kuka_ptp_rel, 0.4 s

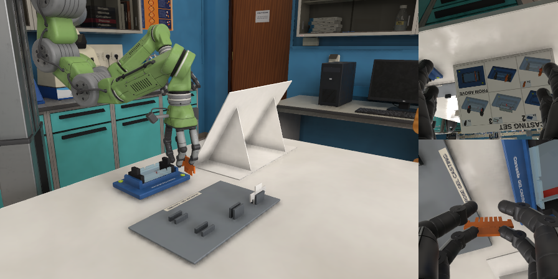R joints 45 -14 58 68 122 145 -27, 366 -482 1003, 1 0 -100, -24 97 -1, 24, tips 19 -20 147, 18 20 147, -18 21 147, -18 -21 147. L joints -10 -14 55 91 153 140 -11, 484 17 1130, 24 -48 -85, 93 35 6, 126, tips 18 74 147, 18 -74 147, -18 -74 147, -18 74 147. Torso joints 847. Base. Camera 179 -1302 1297, 30 91 -28, 95 -31 0

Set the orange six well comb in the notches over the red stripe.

R: PTP_REL {A1 -1.58, A2 -8.47, A3 4.98, A4 3.44, A5 -0.63, A6 0.61, A7 -9.85}
R: GRIP(24.1)
R: SET_ring({ring_x 0.0, ring_y 1.0, ring_z 0.1})
L: PTP_REL {A1 -0.01, A2 0.07, A3 -0.03, A4 -0.07, A5 0.01, A6 -0.03, A7 0.02}
